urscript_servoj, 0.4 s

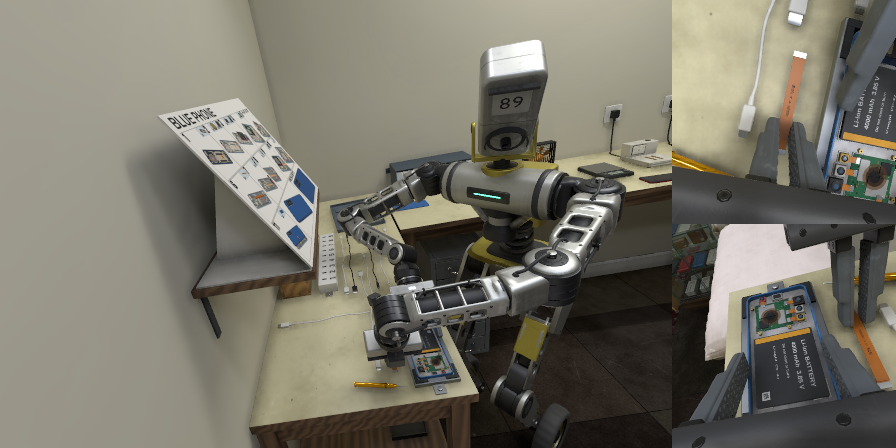R joints 66 37 -86 118 -146 43 43, 447 31 33, 50 66 -57, 80 -60 0, 68. L joints 84 8 -89 46 108 -86 -90, 538 21 17, -22 -30 -93, -80 59 0, 11. Torso joints 326. Base. Camera 899 425 612, -51 -75 -41, -77 62 -17
servoj([1.1463, 0.6502, -1.4930, 2.0665, -2.5446, 0.7488, 0.7428]) # right
rq_move(97) # right
servoj([1.4722, 0.1399, -1.5551, 0.8022, 1.8814, -1.5005, -1.5703]) # left
rq_move(231) # left
set_torso([0.326])
set_base([0.000, 0.000, 0.0000])

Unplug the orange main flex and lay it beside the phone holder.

servoj([1.1456, 0.6455, -1.4977, 2.0599, -2.5408, 0.7533, 0.7412]) # right
servoj([1.4692, 0.1340, -1.5545, 0.7929, 1.8799, -1.5005, -1.5744]) # left
rq_move(235) # left
set_base([0.000, 0.000, -0.0001])
